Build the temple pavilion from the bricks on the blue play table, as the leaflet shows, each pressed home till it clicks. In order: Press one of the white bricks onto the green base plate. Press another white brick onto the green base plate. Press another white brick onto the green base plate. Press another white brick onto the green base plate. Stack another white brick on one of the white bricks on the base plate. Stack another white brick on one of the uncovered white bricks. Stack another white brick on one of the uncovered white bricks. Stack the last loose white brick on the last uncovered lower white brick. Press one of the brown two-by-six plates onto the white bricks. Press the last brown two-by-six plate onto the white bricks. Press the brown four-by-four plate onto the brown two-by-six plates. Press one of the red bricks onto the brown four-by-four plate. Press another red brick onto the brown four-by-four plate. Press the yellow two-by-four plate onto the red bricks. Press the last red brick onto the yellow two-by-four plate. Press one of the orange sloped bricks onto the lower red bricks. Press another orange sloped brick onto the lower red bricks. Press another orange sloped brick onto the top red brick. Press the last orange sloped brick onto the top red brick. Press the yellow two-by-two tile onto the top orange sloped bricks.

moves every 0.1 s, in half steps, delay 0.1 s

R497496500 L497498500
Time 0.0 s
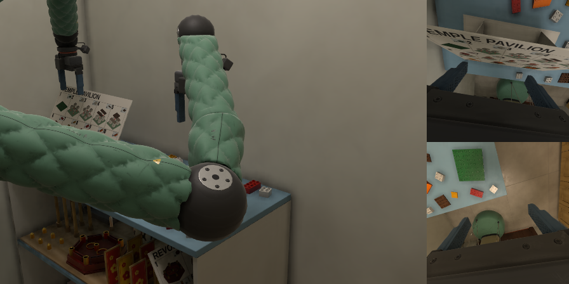C519 R490584524500600500571500430110e495577408 L372595668500600500571500429110e393483557

Le498504511
Le486488517
Le478478523
L496498499e475476523
R496502496500498500500e500498500 L497494497500500497500e481482518
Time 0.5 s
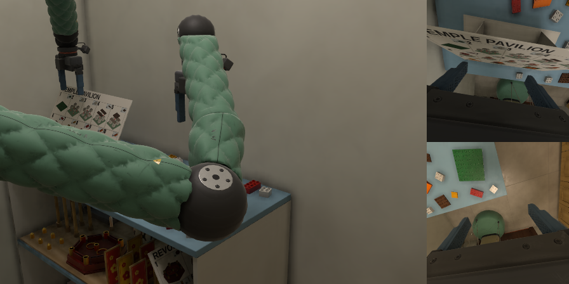C519 R490584524500600500571500430110e495577408 L372595668500600500571500430110e390478558

R500508492500496500500e501490490 L498488496503500494500
R502522483500490500500e501482470 L497482492505500491500
R503536473500486500500e500472456 L495478490507500490500
R506556462500482500500e498460438 L495476487507500487500
R508568453500478500500e494460431 L493472487509500484500e470460499
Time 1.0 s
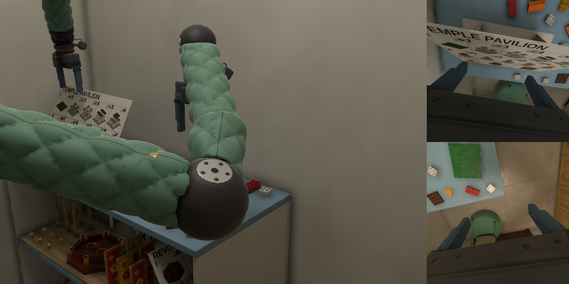C519 R491590520500600500576500435110e495573401 L372591667506600504571499429110e385470558

R510578446500478500500e488480431 L491462483514500480500e442426503
R510578446500480500500 L494448478516500474500e429412497
R510578446500484500500 L495440473517500470500
R511580447500486500500 L495440470519500468500
R511576450500490500500 L493440472519500468500e436436484
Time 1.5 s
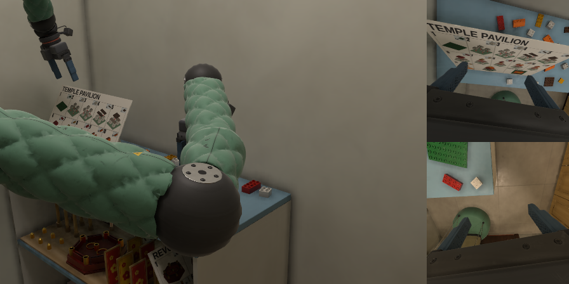C519 R494609508500600499586500448110e491568383 L371581662524596515570494429110e369450555

R511572453500492500500 L493438472520500467500e448448476
R507558463 L493438472520500467500e466462468
R506546470500498500500 L495436470520500467500e474468467
R504530479 L493436472519500468500e476472470
R501518484 L491440475517500470500e478476474
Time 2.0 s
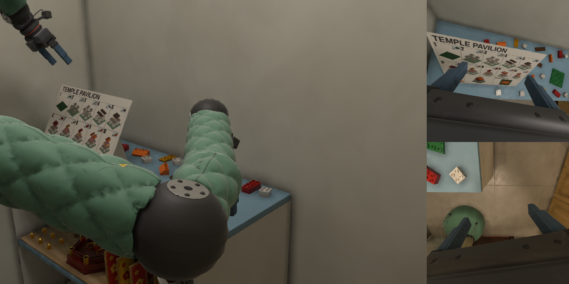C519 R497628497499600499589500454110e487569372 L370564654552579533567486427110e355434546

R498506493 L492450479513500474500e482484481
L494460483512502478500
L495472487508502486500
L495482490505500491500
L496490496
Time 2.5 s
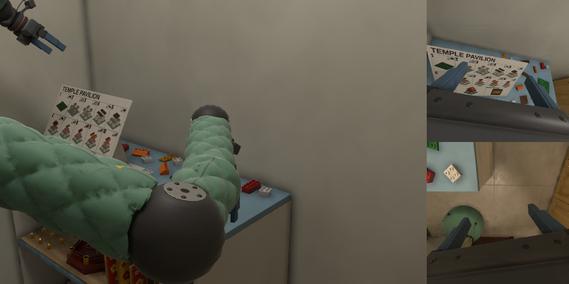C519 R497629495499600499589500454110e486569370 L369554649565564540564482425110e349429540

hold
hold
hold
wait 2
R494494500 L494496500
R494492500
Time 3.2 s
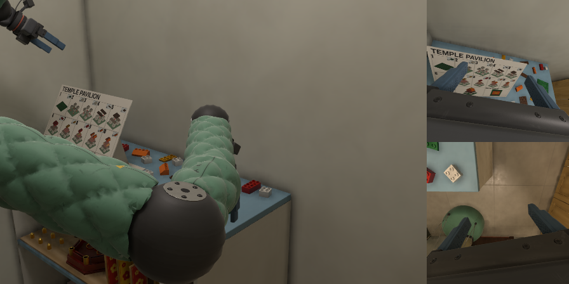C519 R497629495499600499589500454110e486569370 L369553649565564541564482425110e348428539

hold
R497496500 L496498499
hold
hold
Re504496507
Re507484510
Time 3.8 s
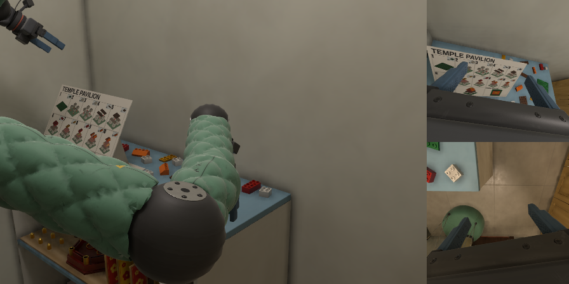C519 R497629495499600499589500454110e486568370 L369553648565564541564482425110e348428539

Re509476508
Re509474508
Re509474508
Re509472508
Re509474511
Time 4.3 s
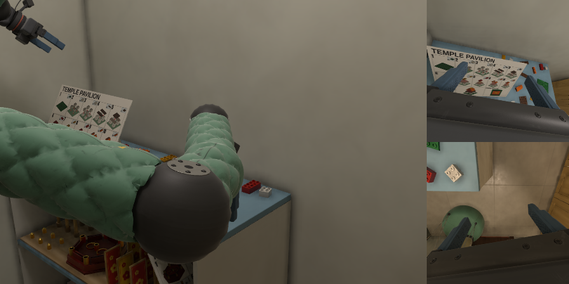C519 R497629495499600499589500454110e488562370 L369553648565564541564482425110e348428539

Re507478510
Re507478510
Re507478510
Re509474514
Re507476510
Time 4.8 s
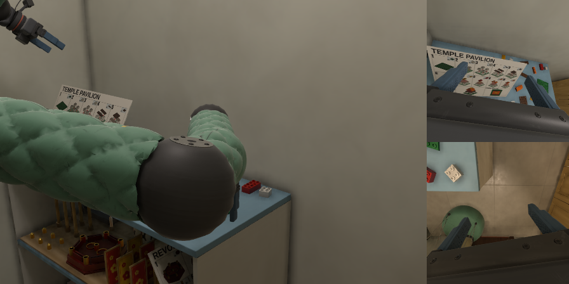C519 R497629495499600499589500454110e489555371 L369553648565564541564482425110e348428539

Re507474513
Re507474513
Re507476513
Re508476515
Re508474515
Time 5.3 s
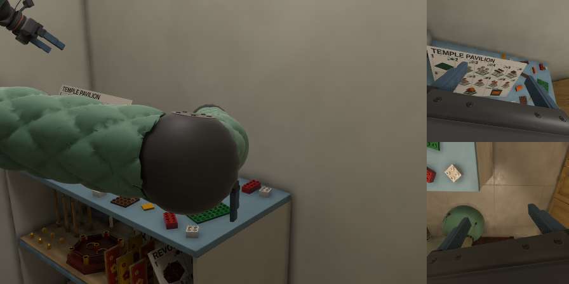C519 R497629495499600500589500454110e490547372 L369553648565564541564482425110e348428539

Re508474515
Re508474515
Re506472517 Le509506505
Re506470520
Re506472517
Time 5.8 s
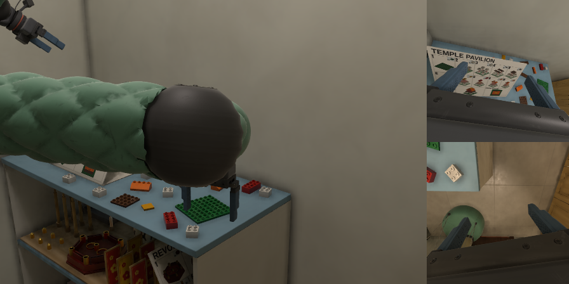C519 R497629495499600500589500454110e491540374 L369553648565564541564482425110e348427540

Re506470520
Re506468520
Re506466522
Re506468525
Re506468525
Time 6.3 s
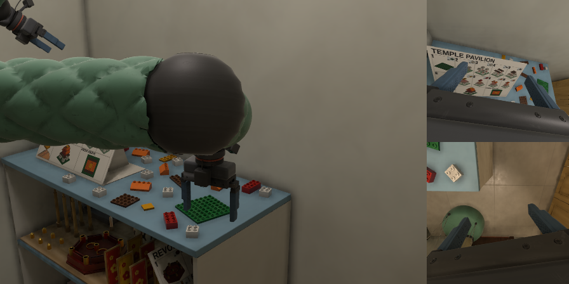C519 R497629495499600500589500454110e492532376 L369553648565564541564482425110e348428539

hold
hold
hold
hold
hold
B502501500
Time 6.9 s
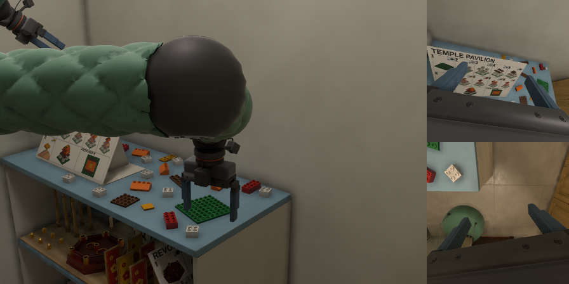C519 R497629495499600499589500454110e492528378 L369553648565564541564482425110e348427540

B506504500
B511508500
B516511501
B521515501
B525517501
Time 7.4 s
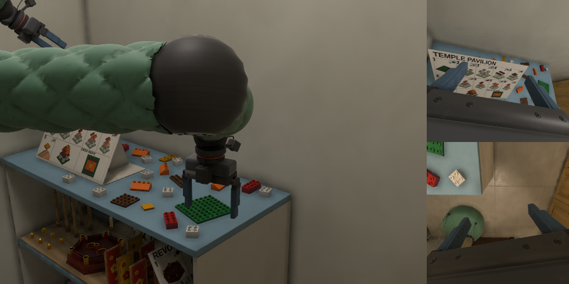C519 R498629500499600500589500454110e493528384 L370553653565564541564482425110e349428545

B529520501
B532522501
B535524501
B537526502
B538526502
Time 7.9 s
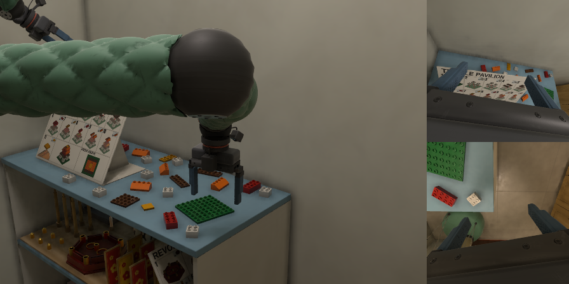C519 R501629517499600499589500454110e496528402 L372553669565564541564482425110e352428563

B539527502
L496496499 B540527502
B538527502
B536525501
B535524501
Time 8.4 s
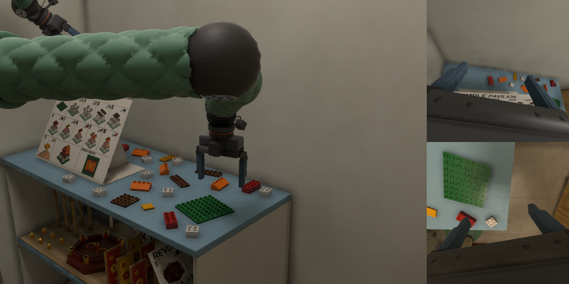C519 R505629544499600499589500455110e501528426 L375554696565564541565482426110e355427587

B533522501
B530521501
B525517501
B521515501
B516511501
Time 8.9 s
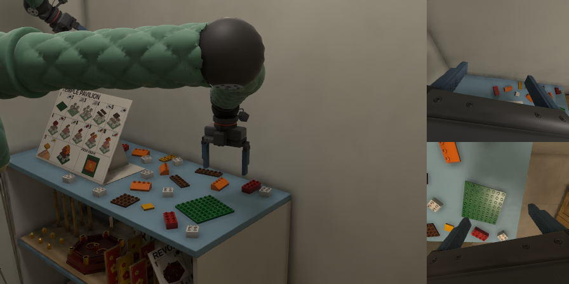C519 R508629563499600499589500455110e504528445 L378553715565564542565482426110e358427605

B511508501
B507504501
hold
hold
hold
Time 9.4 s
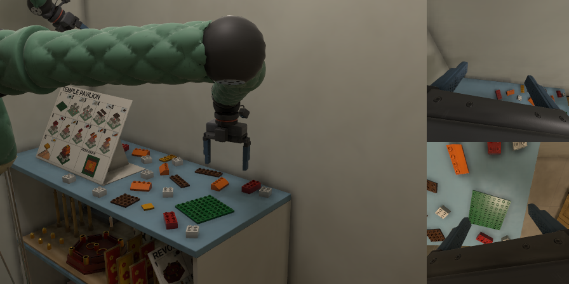C519 R509629570499600499590500455110e506528452 L378553721565564542565482426110e359427611

hold
hold
R486496506500504500460e504512510
R473494510499510499460e507522515 L497498500
R458502515499522499460
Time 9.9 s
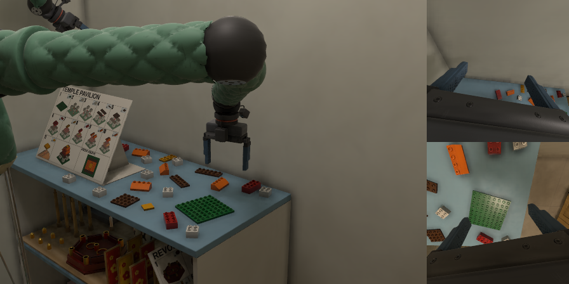C519 R508629571499600500589500455110e506528453 L378553721565564542565482426110e359428612

R449508520501532499460
R444518521501536499478
R444518523500536500500
R444520523500538500500
R444520523500538500500e513506549
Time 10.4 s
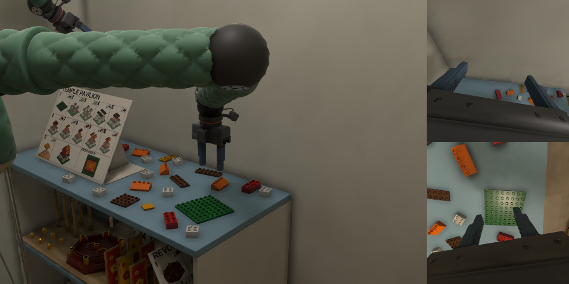C519 R496632575500600499574500433050e508531458 L378553721565564542565482426110e359427612

R447520521500538500500e512504551
R445520522500536500500
R445520522501538499500
R445522522501538499500
R447524521500536500500
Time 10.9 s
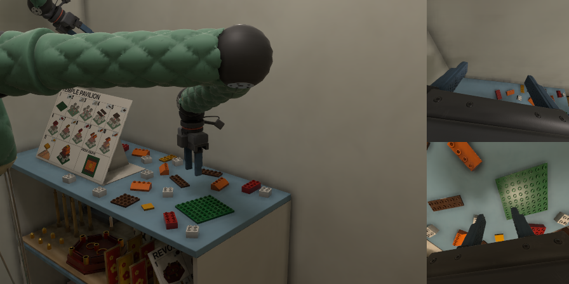C519 R483638581500600499548499412050e511533469 L378553721565564542565482426110e359428611

R448524522501536501500
R448524522500538500500
R449524520500538500500e508518555
R449526520501534499500e506520556
R455526518501528499500e506522545
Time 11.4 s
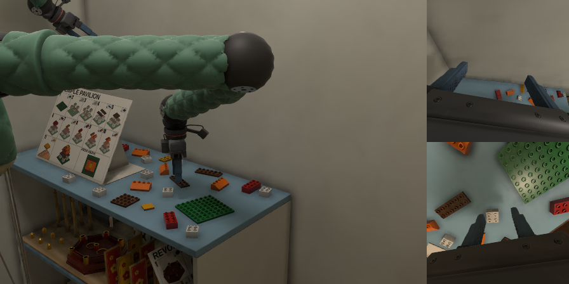C519 R470645587500600499516499401050e513537481 L378553721565564542565482426110e359428611

R466522512500518500500e505520535
R480514506
R490508502
hold
hold
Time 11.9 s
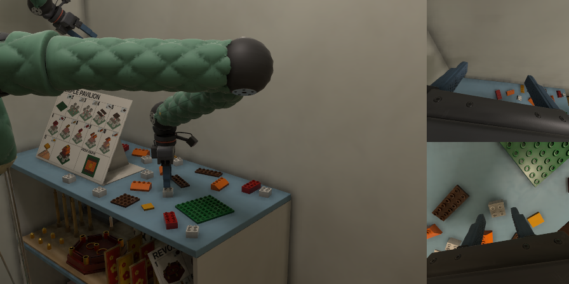C519 R463651590500600499502499400050e514541488 L378553721565564542565482426110e359427611

hold
R499508501501502499500
R499520501
R497530500
R497532500
R497528500
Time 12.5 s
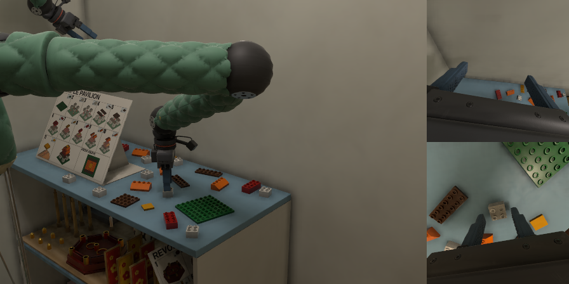C519 R463655590500600500501500400050e514543489 L378553721565564542565482426110e359427611

R499516501
R497506500
hold
hold
R497496500501500501460
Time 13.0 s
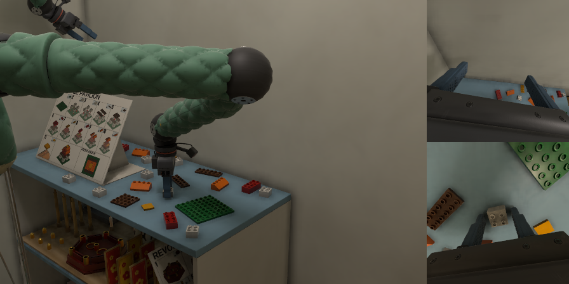C519 R463659590500600500501500400050e514546491 L378553721565564542565482426110e359427611

R497498500501500501460
R499498499500500500460
R499498499499500499461
R497496500
hold
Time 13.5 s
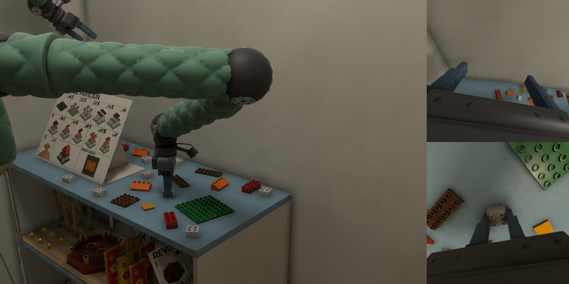C519 R463659590500600500501500400031e514546490 L378553721565564542565482426110e359427611

hold
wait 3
R501488496500498500500
R507478487500492500500e500486486
R518472473500482500500e498480467
R526474461500472500500e497478452
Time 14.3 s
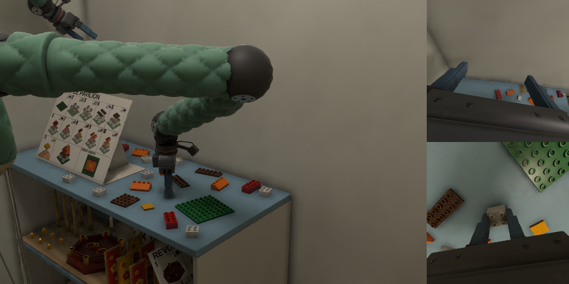C519 R464657588500600500505500400030e514544489 L378553721565564542565482426110e359427611

R533478454500466500500e495482442
R535482453500464500500e494486441
R535488450500464500500e489498436
R535488450499464499500e486512428
R535490450499466499500e485514432
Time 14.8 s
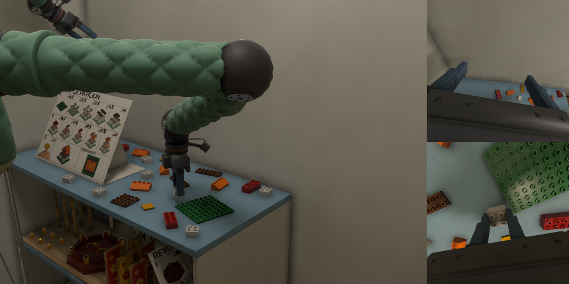C519 R473653576500600501535501406030e512540472 L378553721565564542565482426110e359427612

R535494453499466499500
R529502461500474500500
R519512471500482500500
R510514484
R501512496
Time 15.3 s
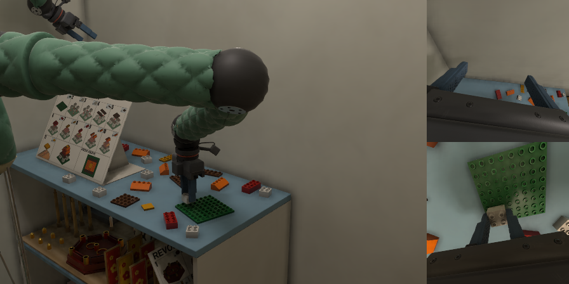C519 R481654566500600500555500417030e508542457 L378553721565564542565482426110e359427612

R497506500
R497500500
hold
hold
R497498500
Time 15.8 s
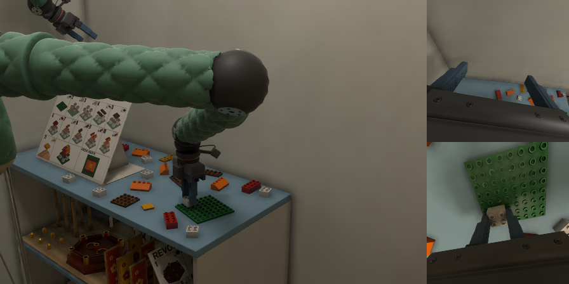C519 R481655566500600500555500417030e508543457 L378553721565564542565482426110e359427612

R497502500
R497504500
R497506500
R497508500
R497512500
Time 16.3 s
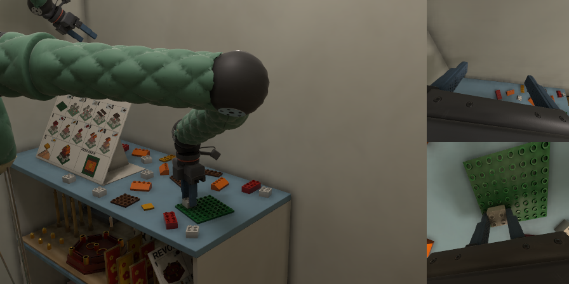C519 R481657566500600500555500417030e508543458 L378553721565564542565482426110e359427612

R497512500
R497514500
hold
hold
R497506500
R497500500
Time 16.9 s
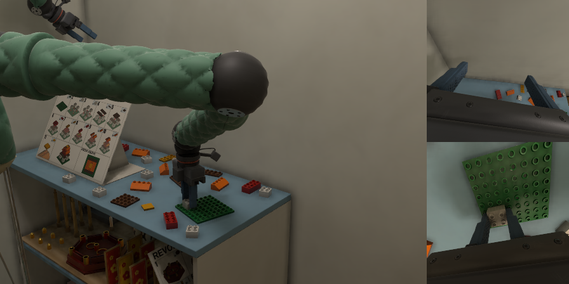C519 R481658566500600500555500417030e508544458 L378553721565564542565482426110e360427612

hold
hold
hold
R497500500501500499515
R497500500501500499512
hold
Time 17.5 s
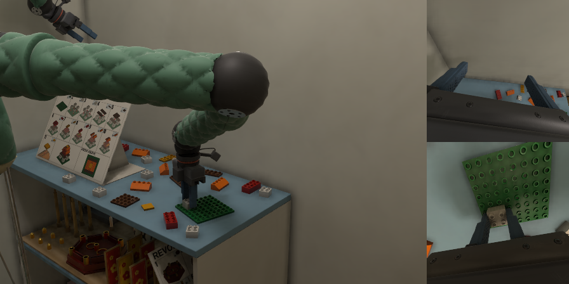C519 R481658566500600500555500417034e508544458 L378553721565564542565482426110e359427612

R497496500
R497488500
R497476500
R497460494500504500500e498484493
R498448487500510500500
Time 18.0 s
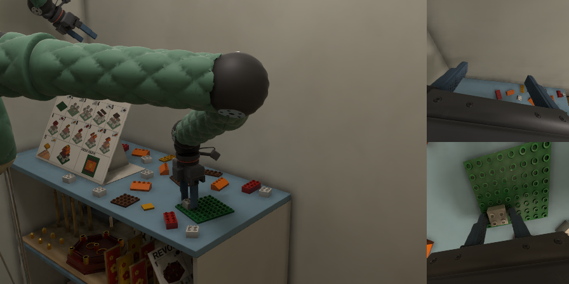C519 R481656566500600501555501417042e508543457 L378553721565564542565482426110e359427612

R501448470500518500508
R504460448500528500500
R505476429499534501500
R505488424499536501500
R505496424499536499500
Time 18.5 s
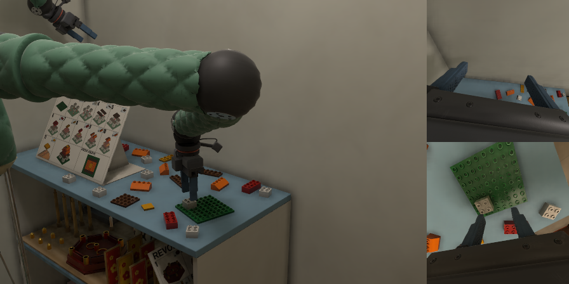C519 R482647557500600501539501408050e502541442 L378553721565564542565482426110e359428611

R505500424499538499500
R505504426500536500500
R505506424500536500500
R505508429500532500500
R503508442500528500500
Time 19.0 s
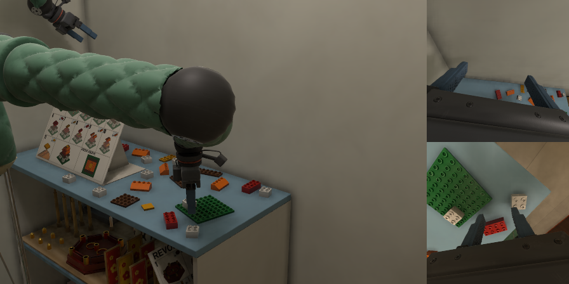C519 R484647537500600501508501400050e490544420 L378553721565564542565482426110e359428612

R502510458500520500500
R501512473
R498510487
R499504496499502499500
R499498499
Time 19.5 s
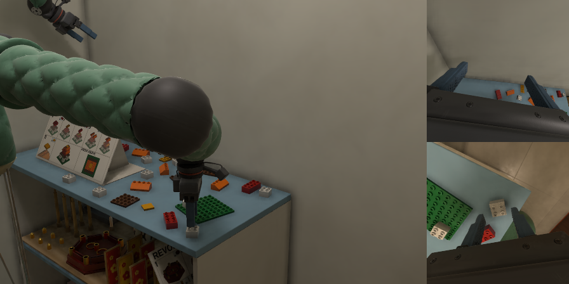C519 R485651527500600501493501400050e483546411 L378553721565564542565482426110e359428612

R499496499500500500500
hold
R497496500
R497502500
R496512501
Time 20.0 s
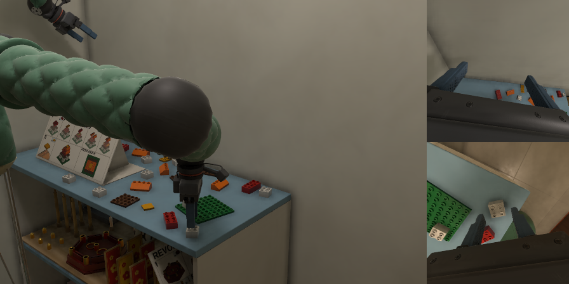C519 R485651527500600501492501400050e483546411 L378553721565564542565482426110e359428612

R496524501500502500500
R497532503
R497532500500502500500
R497522500
R497510500
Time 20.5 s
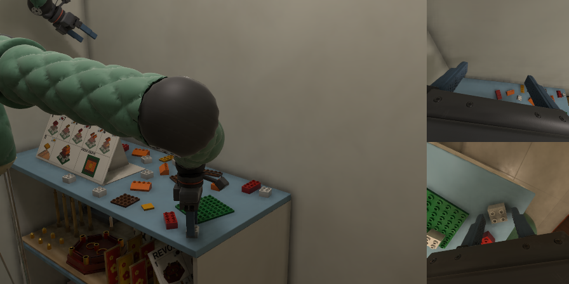C519 R485657527500600500491500400050e485546414 L378553721565564542565482426110e359428612

R497502500
hold
R497498500500500500460
R497498500500500500460
R499496499500500500460
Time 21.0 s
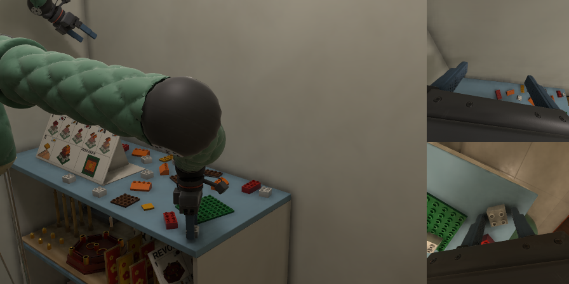C519 R485659527500600501491501400040e486546415 L378553721565564542565482426110e359428612

R499496499499500499469
hold
R497498500500500500500
hold
R497496500
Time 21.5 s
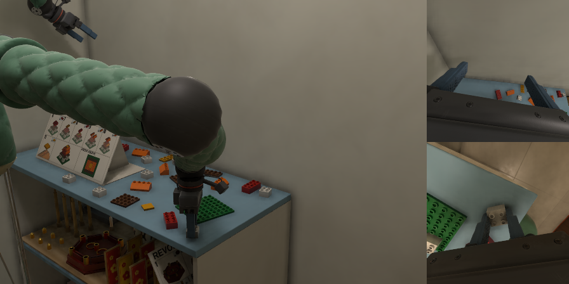C519 R485659527500600500491500400030e486546415 L378553721565564542565482426110e359428612

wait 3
R499486507500494500500
R502476516500486500500
R503472528500476500500
R505476541500468500500
R506480548500464500500
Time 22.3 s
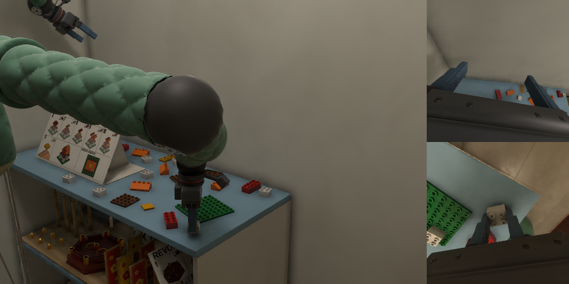C519 R485657529500600500497500400030e487546417 L378553721565564542565482426110e359428612

R508484549500462500500
R506486548500462500500
R506488548501462499500
R508488549501462499500
R508492549500462500500e535490562
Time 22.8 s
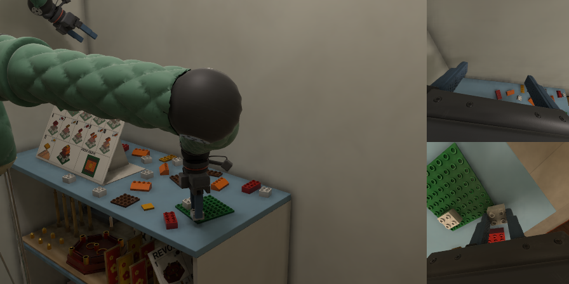C519 R488653543500600500533500406030e495545428 L378553721565564542565482426110e359428612

R506500545500468500500
R505508538501476499500
R502516521499486499500
R499512507
R497506500
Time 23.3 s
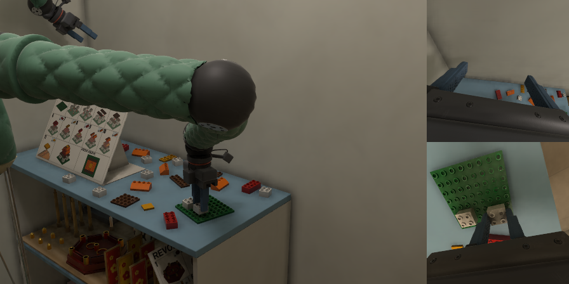C519 R490654553500600500555500417030e501544440 L378553721565564542565482426110e359427612

hold
hold
hold
hold
hold
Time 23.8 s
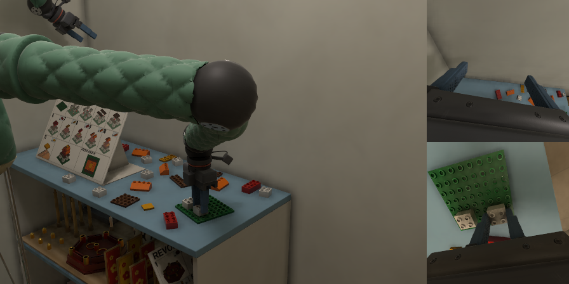C519 R490655553500600500555500417030e501545441 L378553721565564542565482426110e359427612

R497486497
R496476490
R493476470
R488484446
R486496422
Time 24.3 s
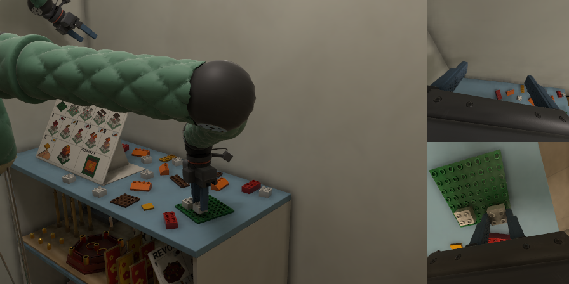C519 R489652550500600500555500417030e499544436 L378553721565564542565482426110e359427612

R483504408
R482510410
R483514420500500500500
R488520441
R491522461
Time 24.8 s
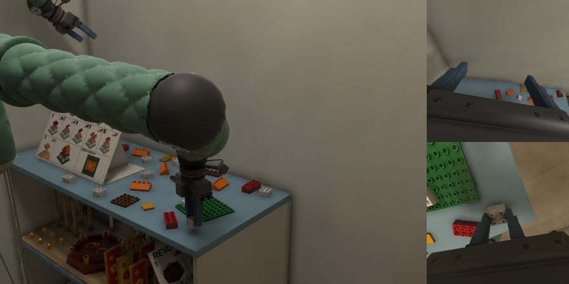C519 R486654532500600500555500417030e486545416 L378553721565564542565482426110e359427612

R494520480
R496516493500500500518
hold
R497502500
hold
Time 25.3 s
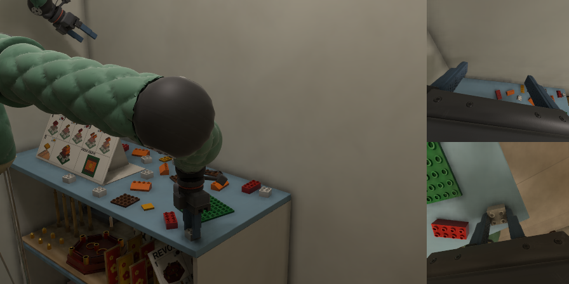C519 R485659524500600500555500417041e484546412 L378553721565564542565482426110e359428613

hold
hold
hold
hold
R497486500500500500505
R499474499
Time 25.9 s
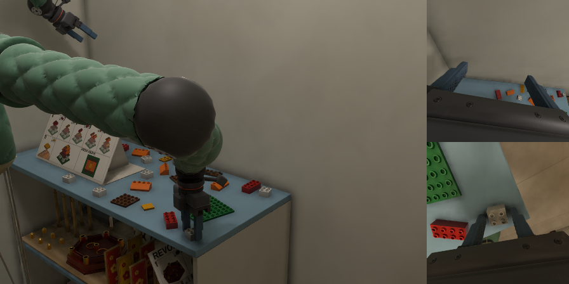C519 R485659524500600500555500417048e484546412 L378553721565564542565482426110e359428612

R499462499
R497456500500500500496
R497460500
R499470501
R499490499
